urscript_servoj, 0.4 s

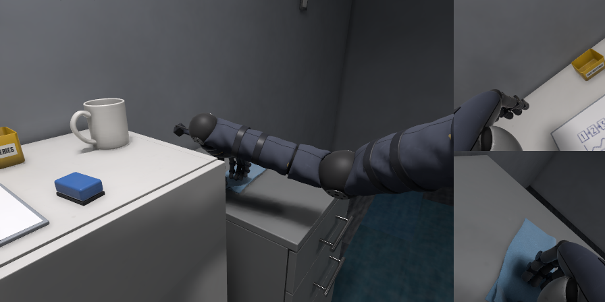R joints 48 28 -32 70 0 -108 90, 620 -419 19, 0 -9 -100, 7 -99 9, 26, tips 15 26 124, 21 67 125, 4 68 125, -13 68 121, -27 70 109. L joints 117 42 -73 81 81 -99 38, 580 246 447, 0 0 -100, -100 0 0, 96, tips 15 12 123, 21 -106 124, 4 -106 125, -13 -107 122, -28 -104 102. Torso joints 432. Camera 180 142 388, 58 -73 -37, -79 -62 -1
servoj([0.8342, 0.4968, -0.5543, 1.2254, -0.0078, -1.8905, 1.5676]) # right
rq_move(186) # right
set_thumb([0.015, 0.026, 0.124]) # right
set_index([0.021, 0.067, 0.125]) # right
set_middle([0.004, 0.068, 0.125]) # right
set_ring([-0.013, 0.068, 0.121]) # right
set_little([-0.027, 0.070, 0.109]) # right
servoj([2.0379, 0.7353, -1.2754, 1.4223, 1.4118, -1.7233, 0.6561]) # left
rq_move(0) # left
set_thumb([0.015, 0.012, 0.123]) # left
set_index([0.021, -0.106, 0.124]) # left
set_middle([0.004, -0.106, 0.125]) # left
set_ring([-0.013, -0.107, 0.122]) # left
set_little([-0.028, -0.104, 0.102]) # left
set_torso([0.432])

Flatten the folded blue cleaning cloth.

servoj([0.8267, 0.4908, -0.5563, 1.2028, -0.0107, -1.8655, 1.5768]) # right
rq_move(194) # right
set_thumb([0.015, 0.030, 0.124]) # right
set_index([0.021, 0.066, 0.125]) # right
set_middle([0.004, 0.067, 0.125]) # right
set_ring([-0.013, 0.062, 0.121]) # right
set_little([-0.027, 0.064, 0.109]) # right
servoj([2.0373, 0.7304, -1.2768, 1.4170, 1.4106, -1.7227, 0.6551]) # left
